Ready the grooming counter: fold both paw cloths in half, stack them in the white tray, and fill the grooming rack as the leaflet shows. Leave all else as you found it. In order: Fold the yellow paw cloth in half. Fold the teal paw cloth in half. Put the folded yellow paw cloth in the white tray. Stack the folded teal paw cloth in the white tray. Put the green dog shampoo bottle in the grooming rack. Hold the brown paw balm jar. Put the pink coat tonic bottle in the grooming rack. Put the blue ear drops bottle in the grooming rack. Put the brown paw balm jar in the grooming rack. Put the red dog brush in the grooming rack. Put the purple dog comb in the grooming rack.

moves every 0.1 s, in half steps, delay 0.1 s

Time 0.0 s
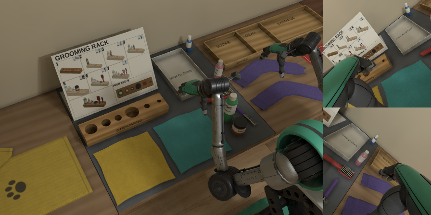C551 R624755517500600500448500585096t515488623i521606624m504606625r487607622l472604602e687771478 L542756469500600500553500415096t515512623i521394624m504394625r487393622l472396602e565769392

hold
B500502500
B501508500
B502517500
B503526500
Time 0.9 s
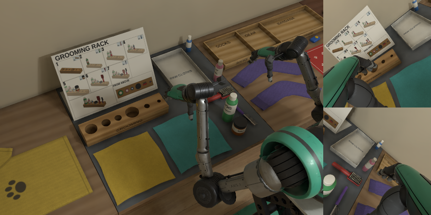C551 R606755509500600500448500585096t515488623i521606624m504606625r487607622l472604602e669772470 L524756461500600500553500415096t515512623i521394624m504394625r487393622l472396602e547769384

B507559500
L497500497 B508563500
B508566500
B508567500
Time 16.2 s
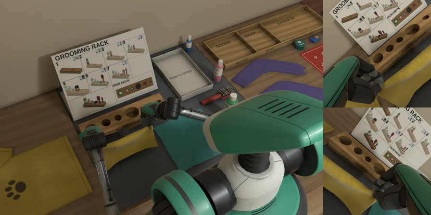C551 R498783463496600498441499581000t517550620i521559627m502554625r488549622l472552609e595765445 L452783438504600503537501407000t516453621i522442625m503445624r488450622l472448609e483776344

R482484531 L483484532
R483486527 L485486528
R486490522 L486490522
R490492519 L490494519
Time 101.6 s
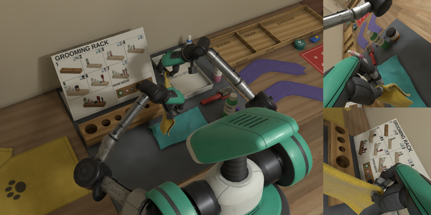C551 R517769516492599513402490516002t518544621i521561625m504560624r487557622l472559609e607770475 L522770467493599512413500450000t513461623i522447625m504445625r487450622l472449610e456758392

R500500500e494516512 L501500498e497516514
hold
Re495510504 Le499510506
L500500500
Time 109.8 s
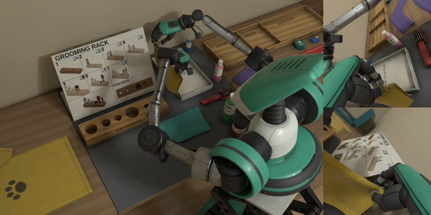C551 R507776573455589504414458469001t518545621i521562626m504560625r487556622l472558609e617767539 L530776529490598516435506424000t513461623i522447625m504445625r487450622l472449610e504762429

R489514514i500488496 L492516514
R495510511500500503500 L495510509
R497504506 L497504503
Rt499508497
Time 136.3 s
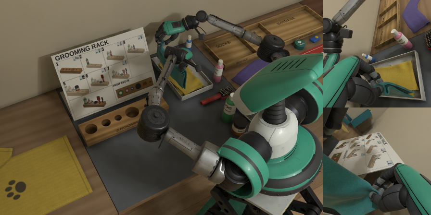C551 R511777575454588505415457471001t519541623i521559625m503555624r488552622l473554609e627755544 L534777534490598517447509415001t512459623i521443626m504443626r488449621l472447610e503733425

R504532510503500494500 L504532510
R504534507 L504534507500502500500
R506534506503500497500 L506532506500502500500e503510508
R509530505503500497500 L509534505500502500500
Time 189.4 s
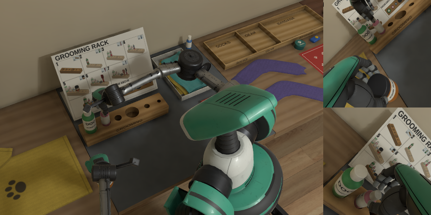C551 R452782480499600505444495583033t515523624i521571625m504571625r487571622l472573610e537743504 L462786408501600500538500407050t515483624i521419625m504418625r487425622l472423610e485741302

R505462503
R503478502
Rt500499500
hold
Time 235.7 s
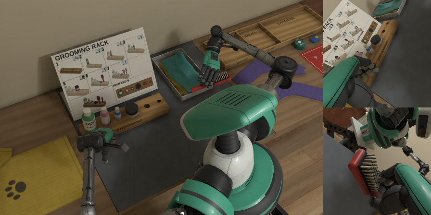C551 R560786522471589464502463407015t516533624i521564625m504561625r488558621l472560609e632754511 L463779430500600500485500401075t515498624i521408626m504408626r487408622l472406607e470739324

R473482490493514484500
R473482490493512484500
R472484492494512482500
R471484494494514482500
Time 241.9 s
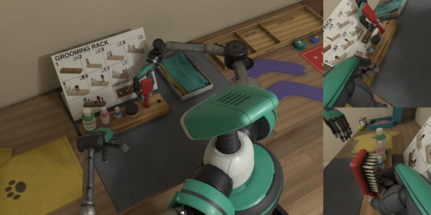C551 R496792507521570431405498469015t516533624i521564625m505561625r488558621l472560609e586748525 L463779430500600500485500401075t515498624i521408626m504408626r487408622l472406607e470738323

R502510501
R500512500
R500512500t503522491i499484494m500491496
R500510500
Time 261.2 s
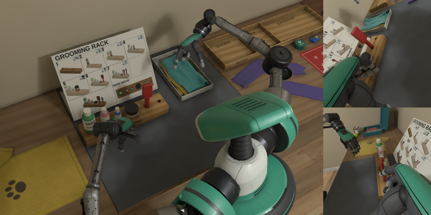C551 R548760521505570429400498492072t515488623i515606624m506544574r490540566l479539560e632742506 L483779444500600500463500407075t515498624i521408626m504408626r487408622l472406607e465738339

B473510431
B477509441
B481507454
B488504470
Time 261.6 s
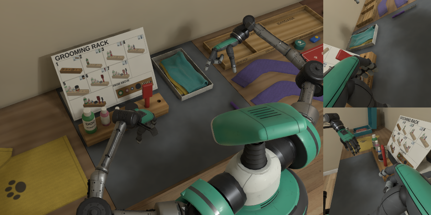C551 R574760516493570429400498507072t515488623i515606624m506544574r490540566l479539560e653742491 L498779450500600500449500414075t515498624i521408626m504408626r487408622l472406607e464738349

hold
hold
hold
hold
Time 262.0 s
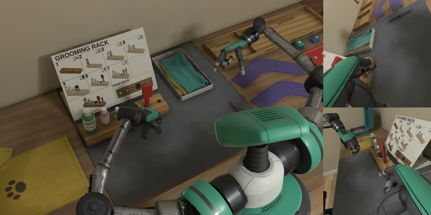C551 R579760515491570429401498511072t515488623i515606624m506544574r490540566l479539560e660742485 L501780452500600500445500416075t515498624i521408626m504408626r487408622l472406607e464738352

hold
hold
hold
hold
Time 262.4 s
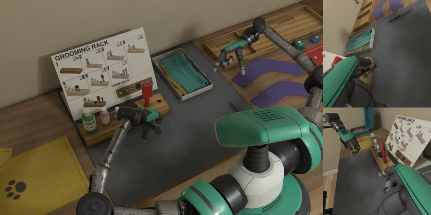C551 R580760515491570429401498511072t515488623i515606624m506544574r490540566l479539560e660742485 L501779452500600500445500416075t515498624i521408626m504408626r487408622l472406607e464738352

hold
hold
hold
hold
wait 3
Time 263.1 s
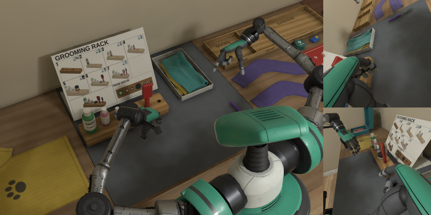C551 R579760515491570429401498511072t515488623i515606624m506544574r490540566l479539560e660742485 L501779452500600500446500416075t515498624i521408626m504408626r487408622l472406607e464738352

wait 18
R500500498504498501500t500501500i500499500
R502502498506498501500t500503501i500497501
R504506499510496503500t500502501i500498501
R506510497514496504500t500503501i500497501
R507514495520494505500
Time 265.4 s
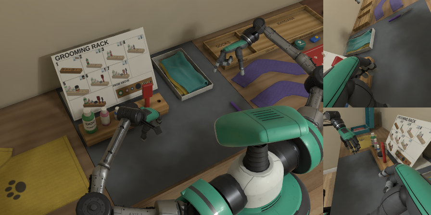C551 R580761515491573432400496509069t515490624i515604624m506544574r490540566l479539560e661743484 L501779452500600500446500416075t515498624i521408626m504408626r487408622l472406607e464738352

R509516495524492505500t500502501i500496501
R509518495526490505500t500503501i500495501
R511518495526490505500t500503500
R511520495526490505500t500503501i500496501
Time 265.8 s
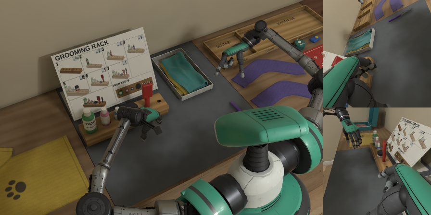C551 R582765514492583445400491502063t515493625i515598626m506544574r490540566l479539560e665743482 L501779452500600500446500416075t515498624i521408626m504408626r487408622l472406607e464738352

R511520495526492505500t500510502i500490502m500500497r500500497l500500498
R511520493528492506500t500502500i500498500m499500500r500500499l500500501
R513520494528490506500t500501499i500499499r500500501l500500501
R513522494526490505500m500500502r500500501l500500501
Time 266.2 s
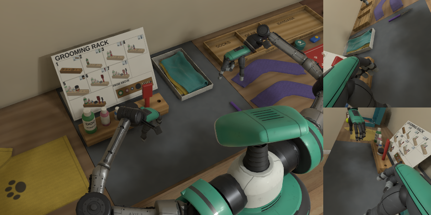C551 R583769514491590458401488495053t515500626i515591627m506544573r490540565l479539558e668744480 L501779452500600500446500416075t515498624i521408626m504408626r487408622l472406607e464738352

R513522494526490505500t500501499i500499499r500500501
R513522492526490505500t500503500i500497500
R513522492525492507500t500505500i500496500
R513522492525492507500t500504500i500496500
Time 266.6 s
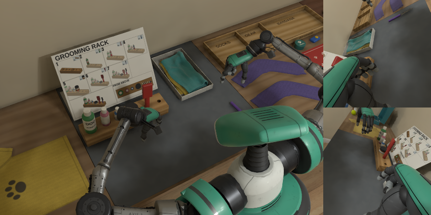C551 R586774514489596475402485485054t515499625i516592625m506544575r490540566l479539560e673746476 L501779452500600500445500416075t515498624i521408626m504408626r487408622l472406607e464738352

R513522492526490505500t500504500i500496500
R515524492526490505500t500504500i500496500
R515526492526490505500t500504500i500495500
R517526492526492505500t500504500
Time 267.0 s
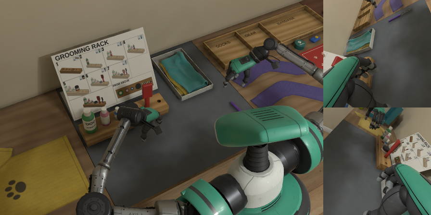C551 R589780513485599494404484475046t515505625i516586626m506544575r490540566l479539560e680748469 L501779452500600500446500416075t515498624i521408626m504408626r487408622l472406607e464738352

R515526492528492506500t500504500i500495500
R515524494528490506500t499504500i499497500
R515524494526490505500i499496500
R517524492526490505500t500503500
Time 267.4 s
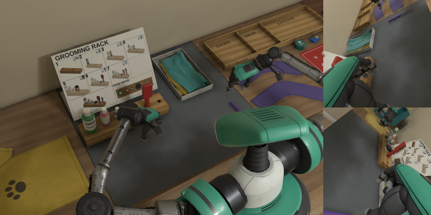C551 R592785512481597512407486466038t515509625i515581626m506544575r490540566l479539560e685749462 L501779452500600500446500416075t515498624i521408626m504408626r487408622l472406607e464738352

R519524492525490507500t500503500i500496500e523514463
R519522492525490507500t500504500
R517522492526492505500t500504500i500496500
R517522492526492505500t500504500
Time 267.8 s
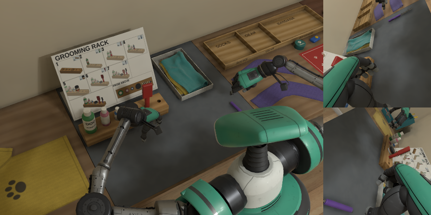C551 R595790511475593527410488457033t515513625i515577626m506544575r490540566l479539560e690751455 L501780452500600500446500416075t515498624i521408626m504408626r487408622l472406607e463739352

R517528490526490505500t500504500i500497500
R518530488526490505500t500504500
R518534488526490505500t500504500i500496500
R518538488526492505500t500505500i500497500
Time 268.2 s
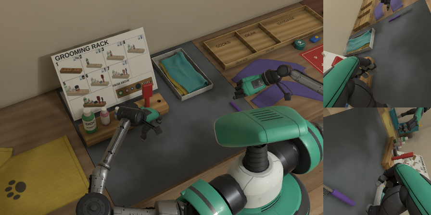C551 R599795510469585542414493450027t515518625i515574626m506544575r490540566l479539560e693752446 L501779452500600500446500416075t515498624i521408626m504408626r487408622l472406607e463739352

R516542488524492505500t501506499i501493499m500500499r500500499e511518459
R514544486520492505500t501515497i502485496m500500497r500500497l500500498
R512544487518494504500t500501500i500499500m500499500r499500500l501500500
R509538489512496504500t500503500i500498500m500500499r499500500l500500499
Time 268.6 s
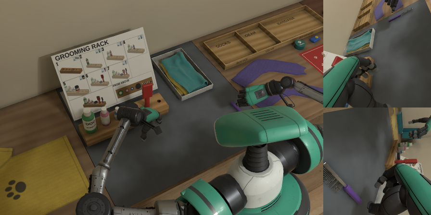C551 R601802509463577552416497445016t515525624i516567624m506544573r490540565l479539559e695755440 L501779452500600500446500416075t515498624i521408626m504408626r487408622l472406607e464739352

R507524491508496501500t499494501i498508502m500500502r500500502l500500501
R505512495504498501500i499504501
Rm500500501
R500500500i500501500
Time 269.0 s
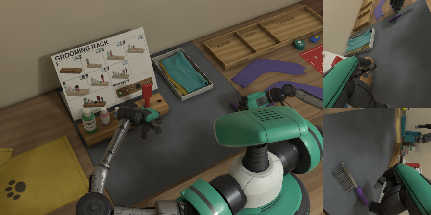C551 R603808507461573556418500443018t515524624i515570626m506544574r490540566l478539559e696756436 L501779452500600500446500416075t515498624i521408626m504408626r487408622l472406607e464739352

hold
Rt500501501
R500504500498500502500
R502508498498500504500i500499500
R502512498497500506500t500501500
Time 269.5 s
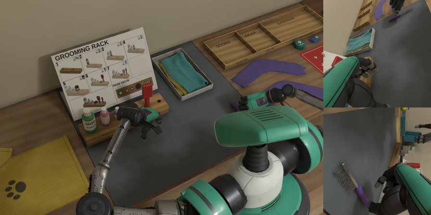C551 R603808507461573556418499443018t515523625i515570625m506544574r490540566l478539559e696756436 L501779452500600500445500416075t515498624i521408626m504408626r487408622l472406607e464739352

R504512499497500508500t500501499i500498500
R504512499495500507500
R504510499495502505500t500502500
R502510498497502506500t500504499i500497499r500500499
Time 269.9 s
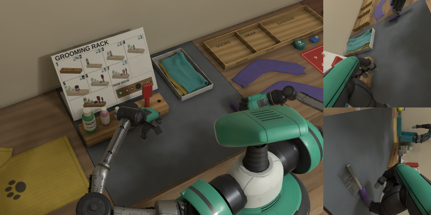C551 R603811507457573553418493443016t515525624i515568625m506543574r490540566l478539559e696758436 L501779452500600500446500416075t515498624i521408626m504408626r487408622l472406607e464739352

R502510498497500506500t500500501i500499500r500500499
R504512499t500502500i500497500
R504512499t501506499i501493499m500500498r500500498l501500498
R502512498t501500500i499500500m499500500r500500501l501500500
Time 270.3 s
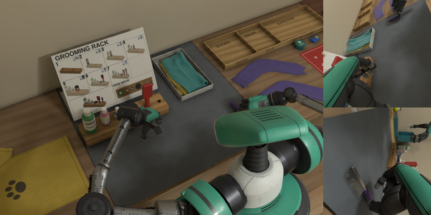C551 R604813506455573552418490444013t515527624i515566625m506543574r490540565l478539559e696759435 L501779452500600500446500416075t515498624i521408626m504408626r487408622l472406607e464739352

R502512498t500498500i499502500r500500501
R500510498m500500501l500500501
R500506500
R500504500
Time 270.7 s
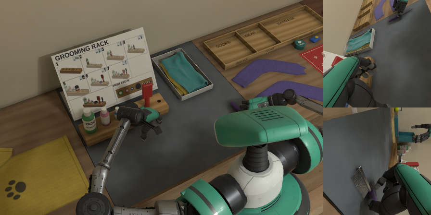C551 R604816506455573552418490444014t515526624i515566625m506543574r490540566l479539559e696759435 L501779452500600500446500416075t515498624i521408626m504408626r487408622l472406607e464739352

R500504500
R500504500
R500504500
R500500500
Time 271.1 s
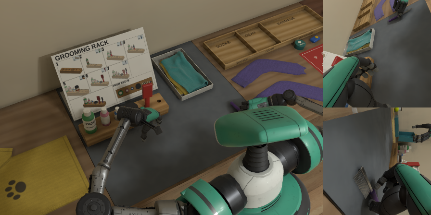C551 R604817506455573552418490444014t514526624i515567625m506543574r490540566l479539559e696759436 L501779452500600500445500416075t515498624i521408626m504408626r487408622l472406607e464739352

hold
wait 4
Rt501501500
R500500500500500498500t501503500i500498500
R498502500502500496500t501508499i501493499m500500498r500500498l500500499
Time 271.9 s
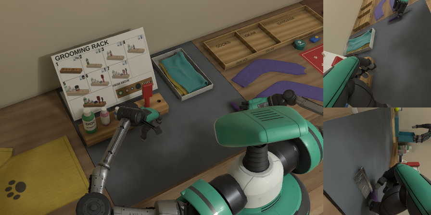C551 R604816506455573552418490444014t514526624i515567625m506543574r490540566l479539559e696759436 L501779452500600500446500416075t515498624i521408626m504408626r487408622l472406607e464739352

R496502498502500496500t502512497i502489497m500500497r500500497l501500497
R498500498t502514496i502487496m500500497r500500497
Rm500500497r500500497l501501497
Rt500505499i500495499m500500497r500500497l501500497
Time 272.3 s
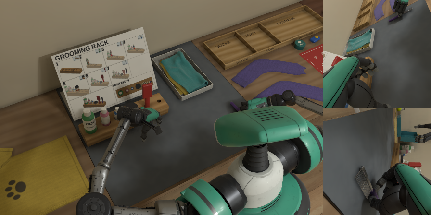C551 R604817506457573553418492444001t515535622i516559623m506543571r490540563l479539557e696758436 L501779452500600500446500416075t515498624i521408626m504408626r487408622l472406607e464739352

R500500500t500504499i500497499m500500497r500500497
Rt500505499i500496499m500500497r500500497l500500498
R500502500t501506499i501495499m500500497r500501497l500500498
Ri501494499m500500497l500500498
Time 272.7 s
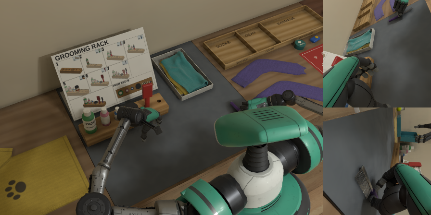C551 R604817506457573553418492444002t515535623i516559624m507544568r490540560l479539554e696759436 L501779452500600500446500416075t515498624i521408626m504408626r487408622l472406607e464739352

R500502500t501507498i501493498m500500497r500501498l500501498
Ri501492498m500500497
Rt501509497i501490497m500501498r499501499
Rr499501499l500501499
Rt502511497i502489496m500501499
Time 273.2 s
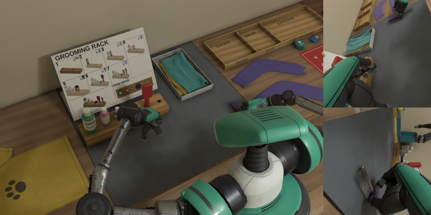C551 R604817506457573553418492444001t515535623i516558624m507544563r490541557l479541552e696759436 L501779452500600500446500416075t515498624i521408626m504408626r487408622l472406607e464739352

Rr500501499l500501499
Rr500502499
hold
R500502500
hold
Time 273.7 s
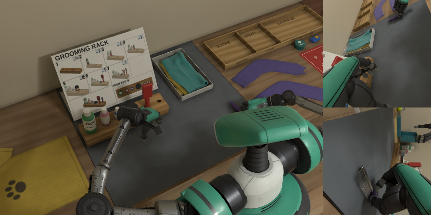C551 R604817506457573553418492444001t515535623i516558624m507545563r490543556l478542551e696759436 L501779452500600500446500416075t515498624i521408626m504408626r487408622l472406607e464739352

hold
R500498500
R500494500
R500486500
R500480500
R500476500
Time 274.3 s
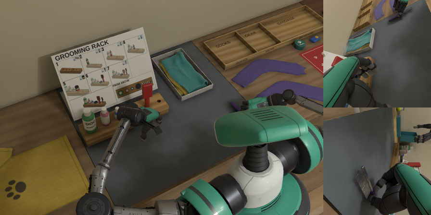C551 R604815506457573553418492444001t515535623i516558624m507545563r490543556l478542551e696758435 L501779452500600500446500416075t515498624i521408626m504408626r487408622l472406607e464739352

R500474500
R500474500
R500478500
R500484500
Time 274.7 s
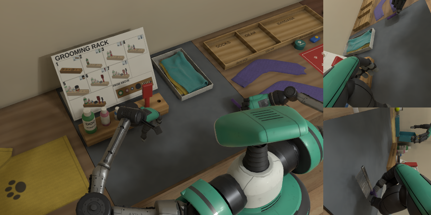C551 R604810506457573553418492444001t515535623i516558624m507545563r490543556l478542551e696757434 L501779452500600500446500416075t515498624i521408626m504408626r487408622l472406607e464739352

R500488500
hold
hold
hold
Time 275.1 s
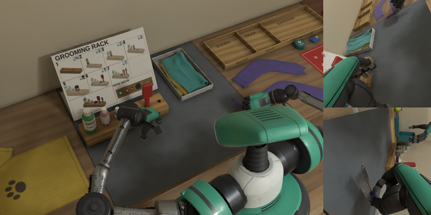C551 R604808506457573553418492444001t515535623i516558624m507545563r490543556l478542551e696757434 L501779452500600500446500416075t515498624i521408626m504408626r487408622l472406607e464739352

R498496500498502498500
R498490500494502497500
R496484501490502497500
R496480501486504496500
R494474503483504494500
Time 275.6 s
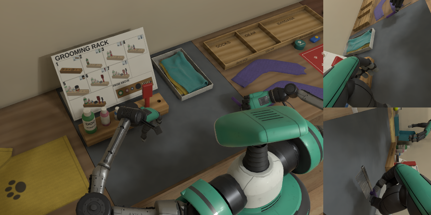C551 R603806506459576550417491445001t515535623i516558624m507545563r490543556l478542551e696756436 L501779452500600500446500416075t515498624i521408626m504408626r487408622l472406607e464739352

R492470503479506493500
R490468503477506493500
R490468503477506493500
R492468503477506491500
